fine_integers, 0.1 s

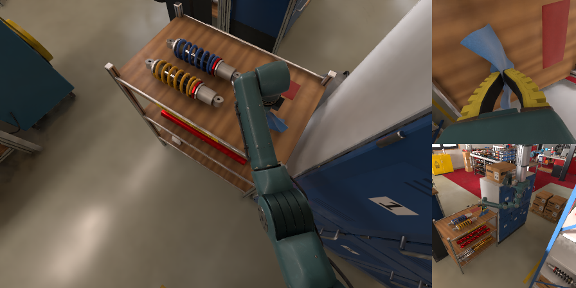R 263 -440 917, -1 -29 -96, -4 -96 29, 0. Base. Camera 228 -48 1491, 18 -31 -93, -86 -51 0
26322,-44021,91710,28490,-669,-95,28,0,0,0

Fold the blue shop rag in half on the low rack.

26431,-41941,90958,27103,-617,-163,0,-3,-16,1
